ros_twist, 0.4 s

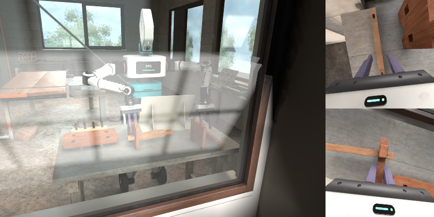R 534 -235 100, 26 2 -96, 9 -100 0, 20. L 576 289 68, 26 -1 -97, -5 -100 0, 56. Base. Camera 1807 -562 668, -88 37 -30, 38 93 2

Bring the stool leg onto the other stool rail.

right_twist: {linear: {x: 0.000, y: 0.000, z: 0.000}, angular: {x: 0.00, y: 0.00, z: 0.00}}
right_gripper: {position: 0.000}
left_twist: {linear: {x: 0.008, y: -0.001, z: -0.055}, angular: {x: 0.00, y: 0.00, z: 0.00}}
left_gripper: {position: 0.056}
cmd_vel: {linear: {x: 0.000, y: 0.000}, angular: {z: 0.000}}
